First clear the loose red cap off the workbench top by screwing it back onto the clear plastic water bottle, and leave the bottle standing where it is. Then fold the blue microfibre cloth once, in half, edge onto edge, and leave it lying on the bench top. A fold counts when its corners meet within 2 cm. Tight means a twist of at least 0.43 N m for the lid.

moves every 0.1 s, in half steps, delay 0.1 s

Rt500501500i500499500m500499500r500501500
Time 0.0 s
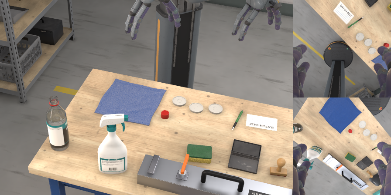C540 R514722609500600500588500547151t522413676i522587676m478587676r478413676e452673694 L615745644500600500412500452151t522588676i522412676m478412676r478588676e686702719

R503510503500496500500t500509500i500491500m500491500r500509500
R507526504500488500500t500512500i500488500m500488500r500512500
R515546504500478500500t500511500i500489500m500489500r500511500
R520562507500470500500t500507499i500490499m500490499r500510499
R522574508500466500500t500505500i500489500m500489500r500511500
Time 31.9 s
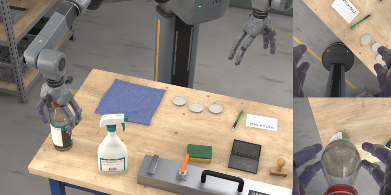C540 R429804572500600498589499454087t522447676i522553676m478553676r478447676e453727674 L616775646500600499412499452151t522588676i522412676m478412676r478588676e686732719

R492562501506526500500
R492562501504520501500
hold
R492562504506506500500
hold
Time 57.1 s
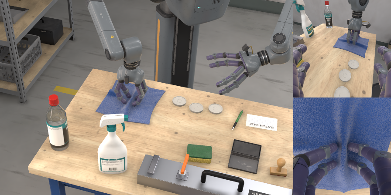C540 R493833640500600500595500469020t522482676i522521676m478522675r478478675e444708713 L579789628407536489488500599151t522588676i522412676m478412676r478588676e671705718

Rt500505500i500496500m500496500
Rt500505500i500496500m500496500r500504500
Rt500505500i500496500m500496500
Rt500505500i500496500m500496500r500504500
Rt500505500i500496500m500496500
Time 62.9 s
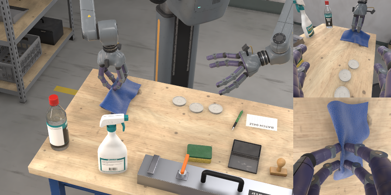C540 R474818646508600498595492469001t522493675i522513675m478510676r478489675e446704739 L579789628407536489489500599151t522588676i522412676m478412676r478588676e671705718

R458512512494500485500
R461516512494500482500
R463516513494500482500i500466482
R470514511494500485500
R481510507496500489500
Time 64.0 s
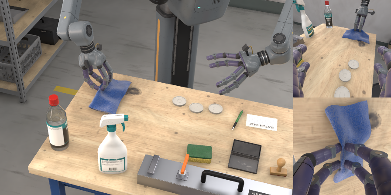C540 R461823650528595491591470471001t522493675i522514676m478510676r478490675e445714752 L579789628407536489488500599151t522588676i522412676m478412676r478588676e671704718

Re495496496 Le501496496
Re494488492 Le501492493
R503502500e493482489 Le502490491
Re492478488 Le501488490
Re493476486 Le501486490
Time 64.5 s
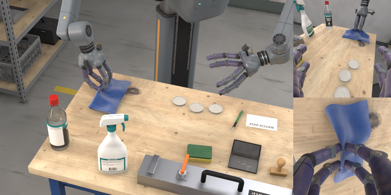C540 R461823650528595491591470471001t522493675i522514676m478510676r478490674e443712751 L579789628407536489489500599151t522588676i522412676m478412676r478588676e671703716

Re492474485 Le502486488
Re490472484 Le502484488
Re490470484 Le500484487
Re491472482 Le500484487
Re493474484 Le499486489
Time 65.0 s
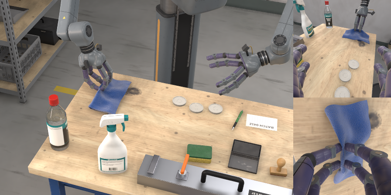C540 R461823650528595491591470471001t522493675i522514676m478510676r478490674e441705747 L579789628407536490489500599151t522588676i522412676m478412676r478588676e671699713

R500498500e493476484 Le499486489
Re493478486 Le499486492
Re495480488 L502498501e501488493
Re496484489 Le500492494
Re496486492 L500496500e500492497
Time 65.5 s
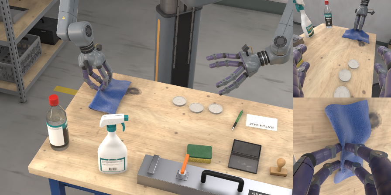C540 R461823650528595491591470471001t522493675i522514676m478510676r478490674e439698743 L579789628407536490489500599151t522588676i522412676m478412676r478588676e671696710

R502498501 Le500494497
L500498500
hold
hold
hold
R492496504
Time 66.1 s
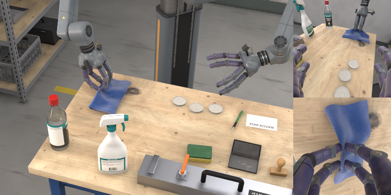C540 R461823650528595491591470471001t522493675i522514676m478510676r478490674e438696741 L579789628407536489489500599151t522588676i522412676m478412676r478588676e671695709

R482496506500500497500
R474494509
R467494511498500496500
R463492513498500496500
R464492512498500496500
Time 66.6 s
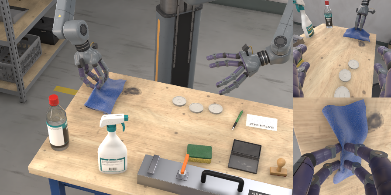C540 R456822652530595490590468471001t522493675i522514676m478510676r478490674e439697744 L579789628407536489488500599151t522588676i522412676m478412676r478588676e671695709

R473494511e501512517
R479496509500500497500
R489498504
hold
hold
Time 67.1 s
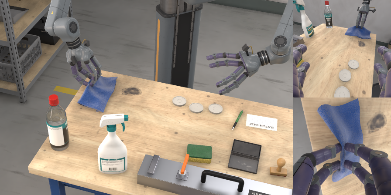C540 R449820654533594489589465471001t522493675i522514676m478510676r478490674e439699748 L579789628407536489488500599151t522588676i522412676m478412676r478588676e671695709

hold
hold
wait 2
R503494497500500503500
R508490494502500507500
R512484492504500511500
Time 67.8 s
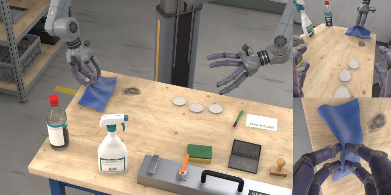C540 R449820654532594489590466471001t522493675i522514676m478510676r478490674e439699748 L579789628407536489488500599151t522588676i522412676m478412676r478588676e671695709

R515480489506500515500
R515478489504500517500
R515478489506500515500
R515478489506500515500
R515480489506500515500
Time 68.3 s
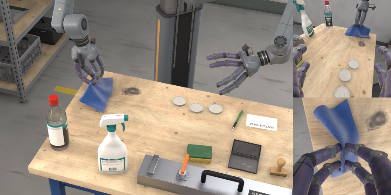C540 R452815651519598494593480470001t522493675i522513675m478510676r478490675e441690742 L579789628407536489488500599151t522588676i522412676m478412676r478588676e671695709

R513482490505500512500
R508488494504500508500
R505494497
hold
hold
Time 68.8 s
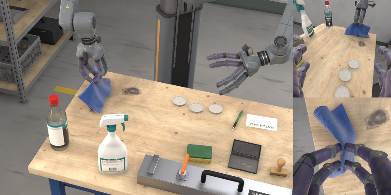C540 R455812649510599497595490469001t522493675i522513675m478510676r478490675e442684737 L579789628407536489488500599151t522588676i522412676m478412676r478588676e671695709

hold
hold
hold
hold
hold
R503494500500500503500
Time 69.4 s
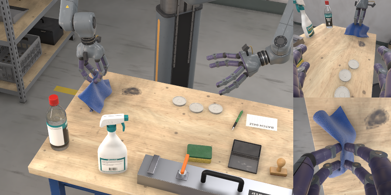C540 R455812649510599497595489469001t522493675i522513675m478510676r478490675e442684737 L579789628407536489488500599151t522588676i522412676m478412676r478588676e671694709

R508488496500500506500
R512482495502500507500
R516478493504500508500e504490493
R518476494504500508500
R518478491504500508500
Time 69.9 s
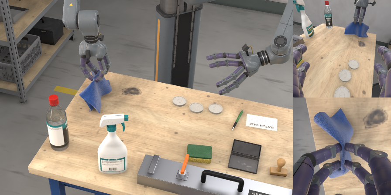C540 R457808648505600498595495469001t522493675i522513675m478510676r478489675e443682736 L579789628407536489488500599151t522588676i522412676m478412676r478588676e671695709

R514482493502498507500
R511488496502498504500
R504492498
hold
hold
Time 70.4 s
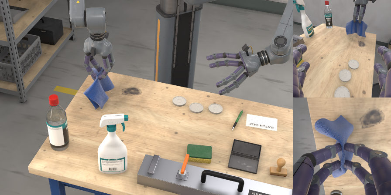C540 R460804646500600500595500470001t522493675i522513675m478510676r478489675e444679734 L579789628407536489488500599151t522588676i522412676m478412676r478588676e671695709

hold
hold
hold
hold
hold
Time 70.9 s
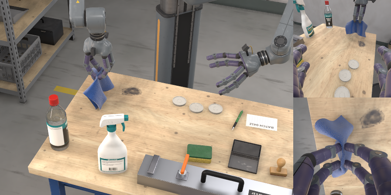C540 R460804647500600500595500470001t522493675i522513675m478510676r478489675e444679734 L579789628407536489488500599151t522588676i522412676m478412676r478588676e671695709

hold
hold
hold
R510502498500500503500
R521506494500500506500
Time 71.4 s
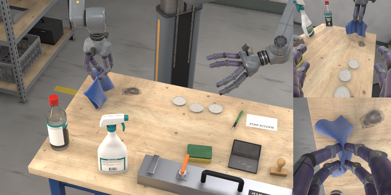C540 R460804646500600500595500470001t522493676i522513675m478510676r478489675e444679734 L579789628407536489488500599151t522588676i522412676m478412676r478588676e671695709

R532510490504500508500
R540512490502500510500
R543514489504500511500
R542516488504500511500
R540518490504500514500
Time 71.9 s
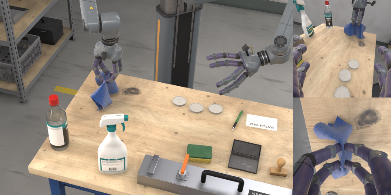C540 R469807644492600503595509470001t522493676i522513675m478510676r478489675e444679724 L579789628407536489488500599151t522588676i522412676m478412676r478588676e671695709

R540520490504500517500
R539522488506500518500
R539524488506500518500
R532520490504500514500
R521512494502500510500
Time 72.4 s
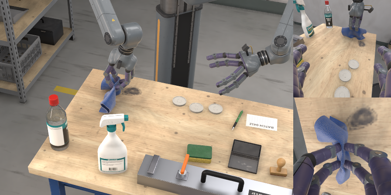C540 R479813641477597507592524471001t522493676i522513675m478510676r478489675e443685706 L579789628407536489488500599151t522588676i522412676m478412676r478588676e671694709

R510504498500500506500
R504502501500500503500
hold
hold
hold
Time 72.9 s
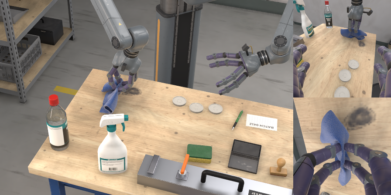C540 R481814640474596508591528470001t522493676i522513675m478510676r478489675e443689701 L579789628407536489488500599151t522588676i522412676m478412676r478588676e671695709

hold
hold
hold
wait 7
R508498499
R517498496502500501500
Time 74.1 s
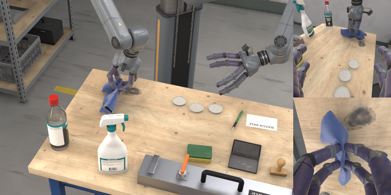C540 R481814640474596508591528470001t522493676i522513675m478510676r478489675e443688701 L579789628407536489488500599151t522588676i522412676m478412676r478588676e671695709

R528498492
R536498488500500503500
R540498487
R540498487500500503500
R539498488502500504500
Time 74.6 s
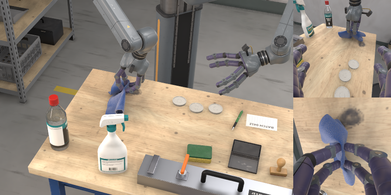C540 R489814638472596509591529471001t522493676i522513675m478510676r478489675e443694695 L579789628407536489488500599151t522588676i522412676m478412676r478588676e671695709

R537498490
R531500492
R522500492500500503500
R511498496
hold
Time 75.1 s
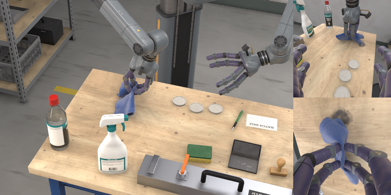C540 R497814635470595510590532471001t522493676i522513675m478510676r478489675e444702689 L579789628407536489488500599151t522588676i522412676m478412676r478588676e671695709

hold
hold
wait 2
R506506500500500503500
R511512496502500504500
R518520494502500507500
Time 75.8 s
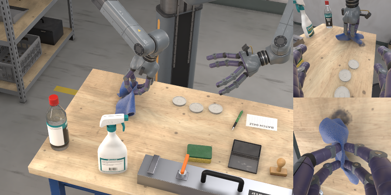C540 R498814635469595510590532471001t522493676i522513675m478510676r478489675e444704687 L579789628407536489488500599151t522588676i522412676m478412676r478588676e671695709

R519524493504500511500
R521528494502500513500
R522528495502500513500
R521526494504500511500
R521526494504498511500
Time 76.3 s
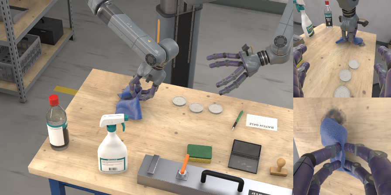C540 R502821633461591513587541472001t522493676i522512675m478510676r478489675e447718679 L579789628407536489488500599151t522588676i522412676m478412676r478588676e671694709

R518524494502500513500
R515524497502500513500
R514524496504500511500
R514522496502500510500
R513518498501498508500
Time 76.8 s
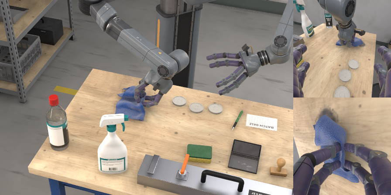C540 R507827632452586516582551473001t522492676i522512675m478510675r478489675e453733672 L579789628407536489488500599151t522588676i522412676m478412676r478588676e671694709

R508512499502498507500
R504506501
hold
hold
hold
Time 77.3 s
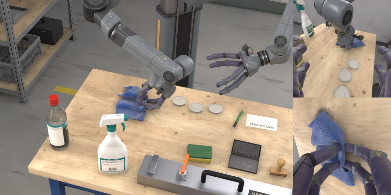C540 R508830632448584517580555475001t522492676i522512675m478510675r478489675e456738670 L579789628407536489488500599151t522588676i522412676m478412676r478588676e671695709

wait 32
Rt501519489i500472485m500471484r500528485
Rt501505495i500487494m500488493r500512494
Rt500490499i500505500m500507499r500495500
Rt500487500i500510501m500512500r500489500
Rt500487501i500513502m500512501r500488501
Rt500493501i500508501
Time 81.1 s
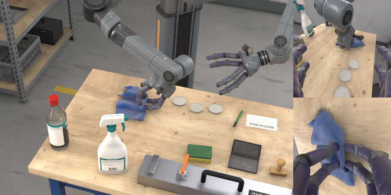C540 R508830632448584517580555475012t522484675i522515675m478515675r478485675e456738670 L579789628407536489488500599151t522588676i522412676m478412676r478588676e671695709

Rt500499501i500503501m500503501r500498501
Rt500501500
R504494498t500503499i500495499m500495499r500505499
R508486496t500507498i500489497m500489497r500510497
R514474496
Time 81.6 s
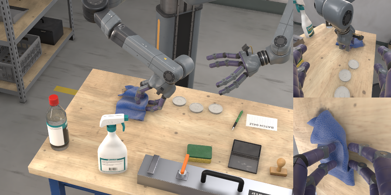C540 R509830631448584517580555475025t522478676i522522676m478522676r478478676e456738670 L579789628407536489488500599151t522588676i522412676m478412676r478588676e671695709

R521464494t500498501i500504501m500503501r500496501
R517460499497500495500t500486501i500516502m500516502r500484502
R508460506496500486500t500480501i500522502m500524502r500477502
R493464515492500478500m500517501r500484501
R482468521490500471500m500508500r500492500
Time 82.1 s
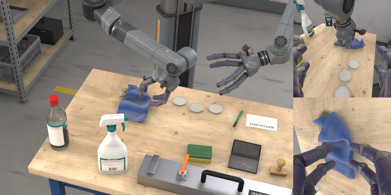C540 R513821631452586515582550474039t522470676i522528676m478529676r478471676e455734671 L579789628407536489489500599151t522588676i522412676m478412676r478588676e671695709

R478472526492500467500
R477472527490502465500e458376577
R475474526490502465500
R475474526491500464500
R475476526492500467500
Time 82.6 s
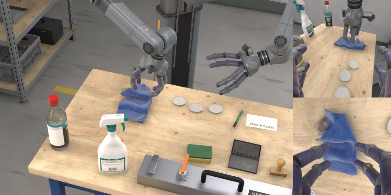C540 R508813637479597506593522470055t522463676i522537676m478537676r478463676e444704688 L579789628407536489489500599151t522588676i522412676m478412676r478588676e671695709

R479478519492502472500
R484486513494502479500
R492494506496500489500
hold
hold
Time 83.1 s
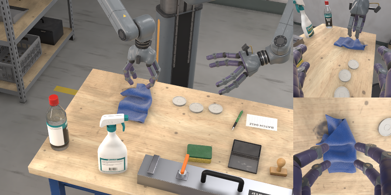C540 R504809641500600499595500469055t522463676i522537676m478537676r478463676e442687707 L579789628407536489489500599151t522588676i522412676m478412676r478588676e671695709

hold
R495502503501492498500t500505500i500495500m500495500r500505500
R489504507500482500500
R484506507500474500500t500505500i500495500m500495500r500505500
R481506507500466500500i500495499m500495499r500505499
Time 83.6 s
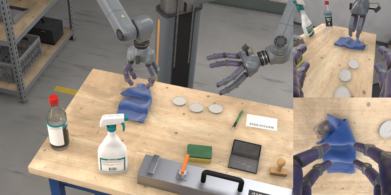C540 R503809642500600500597500476048t522467676i522533676m478533676r478466676e442687708 L579789628407536489489500599151t522588676i522412676m478412676r478588676e671694709

R476506506500464500500t500509497i500486496m500486496r500514496
R475508508500464500500t500502499i500496499m500496499r500504499
R477508509500462500500t500499501i500503501m500503501r500497501
R478508508500462500500i500507502m500507502
R478508508500464500500
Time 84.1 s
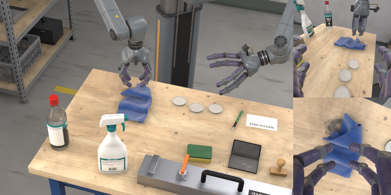C540 R497812644500600500600500509035t522471675i522526675m478526675r478474675e442684711 L579789628407536489488500599151t522588676i522412676m478412676r478588676e671694709

R478508508500464500500
R478508508500462500500e498500514
R478506508499462502500e498502514
R478506508499464502500
R478508510500464500500
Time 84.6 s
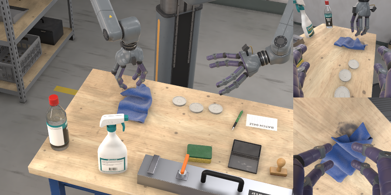C540 R491814645500600500590500544041t522470676i522530676m478530676r478470676e442684715 L579789628407536489488500599151t522588676i522412676m478412676r478588676e671695709

R477508509500462500500
R478508508500462500500
R478508508502464501500
R478508508500464500500
R478508508500464500500
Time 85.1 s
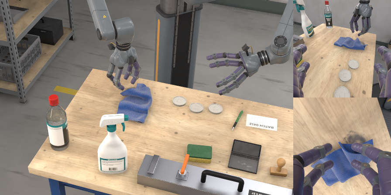C540 R485816648500600500569500572041t522470676i522530676m478530676r478470676e442682718 L579789628407536489488500599151t522588676i522412676m478412676r478588676e671694709

R478506508500462500500e498504514
R477508509500462500500
R478508508499464502500
R482506506499472502500
R488504505500480500500
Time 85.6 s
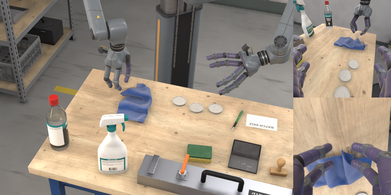C540 R478818650500600500540500592041t522470676i522530676m478530676r478470676e442683721 L579789628407536489488500599151t522588676i522412676m478412676r478588676e671695709

R493502502500488500500
hold
hold
hold
R503506500t500505500i500496500m500496500r500504500
R504516501
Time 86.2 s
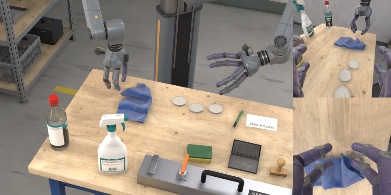C540 R477819650500600500530500595041t522470676i522530676m478530676r478470676e442682722 L579789628407536489488500599151t522588676i522412676m478412676r478588676e671695709

R504526501i500496500m500496500r500504500
R506532500t500505498i500493498m500493498r500507498
R506534500t500501500i500499500m500499500r500501500
R506534500
R506526500t500498501
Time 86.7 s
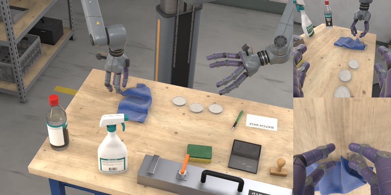C540 R478826650500600500530500595027t522477675i522523675m478523675r478477675e441685716 L579789628407536489488500599151t522588676i522412676m478412676r478588676e671695709

R504518501r500499501e495516490
R502510501
hold
hold
Rt500504500i500497500m500497500r500504500
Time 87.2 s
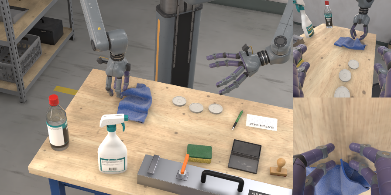C540 R479831650500600500531500595031t522475676i522525675m478525676r478474676e440688713 L579789628407536489488500599151t522588676i522412676m478412676r478588676e671694709

Rt500505500i500496500m500496500r500505500
Rt500505500m500496500r500505500
Rt500505500i500496500m500496500r500505500
Rt500505500i500496500m500496500r500505500
Rt500505500i500496500m500496500r500505500
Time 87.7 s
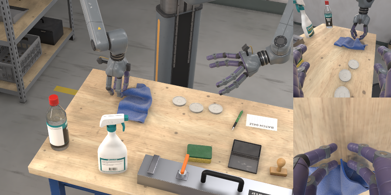C540 R479831650500600500531500595019t522482676i522520675m478520676r478481676e440688713 L579789628407536489488500599151t522588676i522412676m478412676r478588676e671694709

Rt500505500i500496500m500496500r500506500
Rt500505500i500496500m500496500r500506500
Rt500505500i500496500m500496500r500506500
Rt500505500i500496500m500496500r500506499
Rt500505500i500496500m500496500r500506499
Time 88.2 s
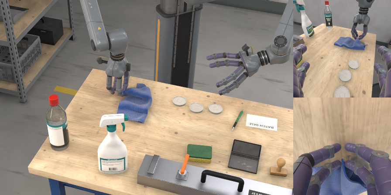C540 R479831650500600500531500595005t522490676i522514676m478514676r478489676e440688713 L579789628407536489488500599151t522588676i522412676m478412676r478588676e671694709

Rt500505500i500496500m500496500r500505500
Rt500505500i500496500m500495500r500505500
Rt500504500i500496501m500495500r500506500
Ri500495500m500493499r500506499
Ri500493499m500492498
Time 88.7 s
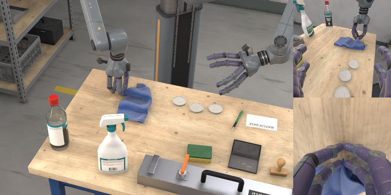C540 R479831650500600500531500595000t522495677i522512677m478513677r478492678e440688713 L579789628407536489488500599151t522588676i522412676m478412676r478588676e671694709

Ri500492499m500496498r500504498
Ri500492499
Rt500505498i500494497m500493497r500507497
Rt500512494i500485492m500483493r500517492
Rt500520489i500474485m500472486r500528485
Rt500527484i500464477m500462478r500538476
Rt500526485i500464478
hold
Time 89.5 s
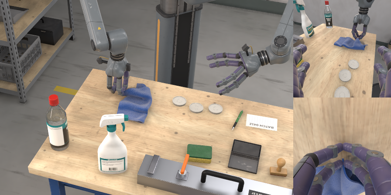C540 R479831650500600500531500595000t522496676i522509677m478511677r478493677e440688713 L579789628407536489488500599151t522588676i522412676m478412676r478588676e671694709

Rr500537477
R503500503
hold
hold
hold
